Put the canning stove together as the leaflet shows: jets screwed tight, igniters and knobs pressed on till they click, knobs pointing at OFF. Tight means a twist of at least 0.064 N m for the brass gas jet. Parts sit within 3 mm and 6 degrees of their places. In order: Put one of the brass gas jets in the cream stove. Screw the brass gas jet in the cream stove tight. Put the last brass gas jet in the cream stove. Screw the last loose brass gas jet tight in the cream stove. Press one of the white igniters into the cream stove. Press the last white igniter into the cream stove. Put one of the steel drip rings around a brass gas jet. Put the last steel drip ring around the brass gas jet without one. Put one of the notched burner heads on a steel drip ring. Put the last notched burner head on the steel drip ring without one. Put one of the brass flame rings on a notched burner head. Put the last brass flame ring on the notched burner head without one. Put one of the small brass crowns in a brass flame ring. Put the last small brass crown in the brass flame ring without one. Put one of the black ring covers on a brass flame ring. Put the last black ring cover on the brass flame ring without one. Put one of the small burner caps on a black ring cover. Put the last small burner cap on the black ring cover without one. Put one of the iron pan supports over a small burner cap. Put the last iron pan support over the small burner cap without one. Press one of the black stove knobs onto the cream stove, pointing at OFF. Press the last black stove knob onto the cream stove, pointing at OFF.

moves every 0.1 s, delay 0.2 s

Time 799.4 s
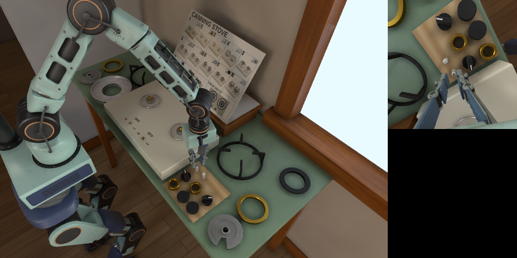C549 R505703393500600500406500465021e443573406

R499508500
R498515501
R498516501
R499511500500500500478
R500505499
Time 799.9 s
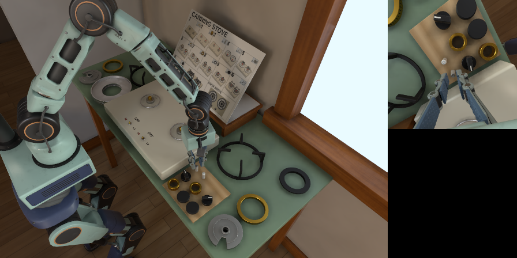C549 R504707394500600500406500465021e444574406

hold
hold
hold
hold
hold
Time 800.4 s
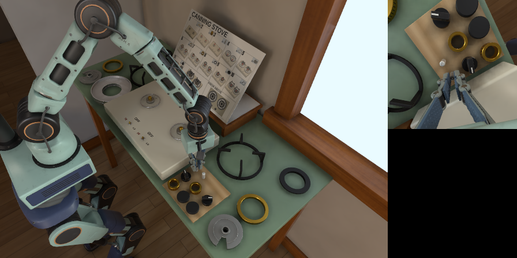C549 R504710393500600500406500465010e446575406

hold
R500487501500498500500
R499473503500495500500
R498466508500487500500
R497465514500478500500
R495468524499469501500
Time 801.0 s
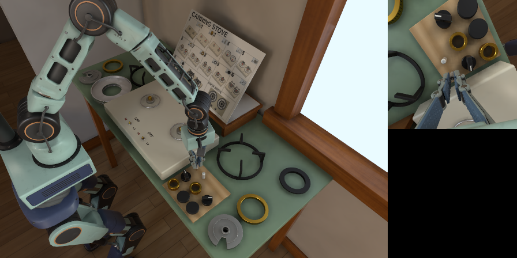C549 R504704394500600500408500462010e442572406

R492475534499463501500
R490482544500457501500
R488487550500454501500
R487493553500454500500
R487498551501458500500
